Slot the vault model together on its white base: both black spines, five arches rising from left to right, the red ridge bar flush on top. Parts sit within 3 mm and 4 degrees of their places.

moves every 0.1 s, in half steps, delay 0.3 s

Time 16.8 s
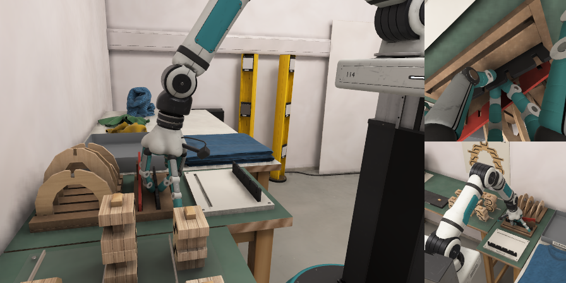C515 R468569404477597498406478476007t500489647i613463629m507510648r493509648l387463629e544427419

R500482500t500532473i493502506m481475473r519475476l507502506
R502464502i493502506m482476475r518476477l506502505
R511446504t500530475i493502505l506502505
R526440508t500529476i494502505r518476477l506502505
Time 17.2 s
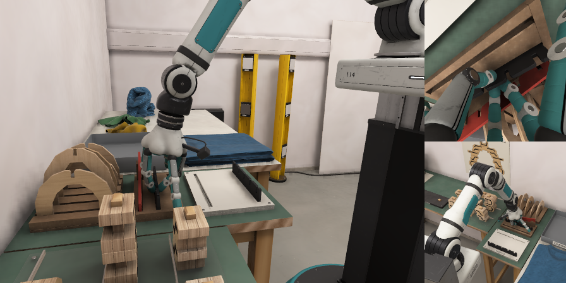C515 R468569404478597498405478476003t500490646i610464632m506507648r494507647l389464631e544427419

R549446514503500495500l506502505
R574458520505500493500i495502504l506502504
R587478522505500491500i497501502m482476476
R591500524507500491500i499500500l502501501
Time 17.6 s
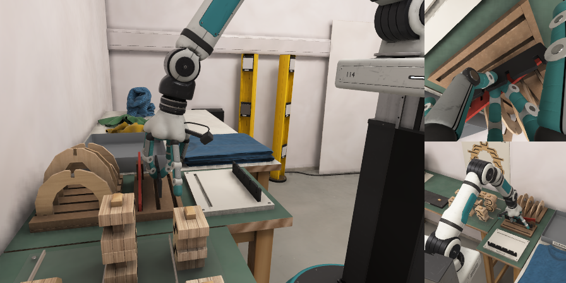C515 R471559405477597498406477476001t500492645i602467638m505507647r494507646l396466637e549419420

R576522520505500493500r518475476l503501502
R555538513503500495500i499500500l505502503
R530542509i496502503m483476477
R511536504502500498500i494502503l502501501
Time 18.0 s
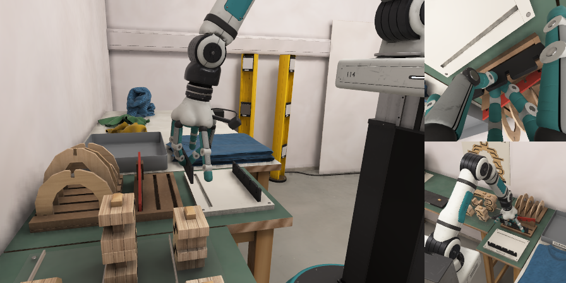C515 R489554409483598502405484475001t500492645i598468641m505507647r495507646l402468641e556409421

R502520502l502501501
Ri498501501
Ri497501501l502501501
Ri496501502m483477477
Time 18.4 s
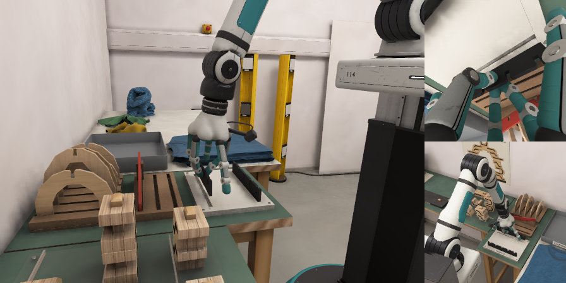C515 R496562411485599504404486475001t500492645i596469642m505507647r495507646l406470643e554412421

R502500502
R503508504503500504500l502500501
R505518503505500507500
R502520502
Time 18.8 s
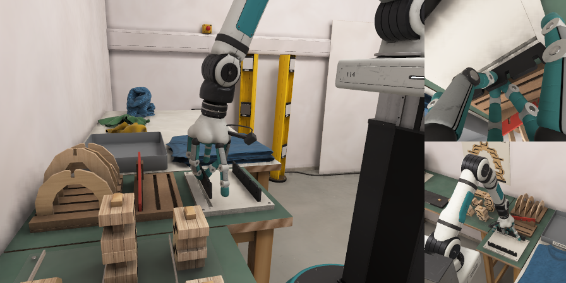C515 R496563411485599504404487475001t500492645i591470644m505507647r495507646l408470644e554412420

R502516500
R502510500
R501504496
R502502498498500500500m483477478r519475475
